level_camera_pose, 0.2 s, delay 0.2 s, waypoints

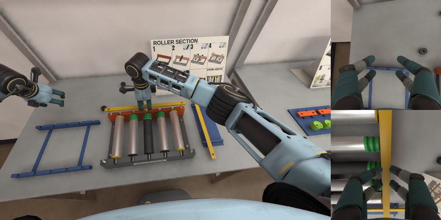R -90 499 381, 0 100 0, -11 0 99, 12, tips 19 -14 130, 19 15 131, -19 15 131, -19 -14 130. L -477 440 362, -22 89 40, 97 17 14, 46, tips 18 31 131, 19 -31 131, -19 -31 131, -19 31 131. Base. Camera 613, 0 81 58, 100 0 0
R477625345500600500489500599012t500500500i500500500m500500500r500500500 L381610340478589540597517514046t500500500i500500500m500500500r500500500 B500500500

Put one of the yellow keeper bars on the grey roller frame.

R477626345500600500489500599001t500522489i500466480m500466480r500533480 L381610340478589540597517515046i500501500
